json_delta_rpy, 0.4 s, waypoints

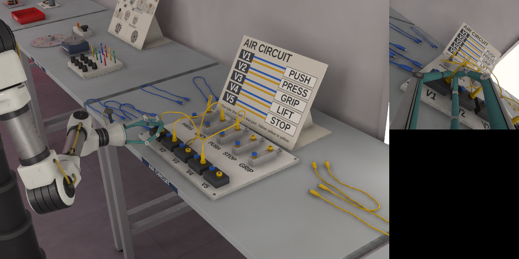R 560 -60 64, 98 -12 -14, -11 -99 10, 4, tips 0 -12 198, 6 5 197, -2 5 197. Base. Camera -322 -1390 902, 54 69 -48, 76 -64 -7

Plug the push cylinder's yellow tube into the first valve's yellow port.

{"arm": {"position": {"x": -0.3, "y": -1.5, "z": 3.5}, "rotation": {"roll": -0.2, "pitch": 0.4, "yaw": -0.1}, "grip": 0.19, "thumb": {"thumb_x": 1.0, "thumb_y": 26.0, "thumb_z": -10.0}, "index": {"index_x": -32.6, "index_y": -18.0, "index_z": -18.9}, "middle": {"middle_x": 24.9, "middle_y": -21.4, "middle_z": -15.7}}, "base": {"forward": -0.1, "left": 0.1, "turn_left": 0.0}}
